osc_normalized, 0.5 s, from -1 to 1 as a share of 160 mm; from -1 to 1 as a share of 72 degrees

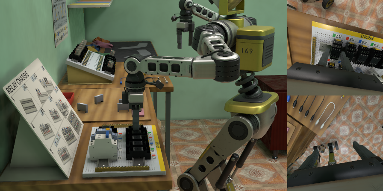R 384 -242 204, 0 0 -100, 0 -100 0, 110. L 144 548 55, 0 0 -100, -61 79 0, 36. Base. Camera -574 1546 515, 54 -79 -28, -83 -56 -1

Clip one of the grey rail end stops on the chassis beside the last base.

[0.000, 0.000, 0.000, 0.000, 0.000, 0.000, -1.00, 0.469, -0.158, 0.094, 0.000, -0.002, 0.168, 0.19, 0.000, 0.000, 0.000]
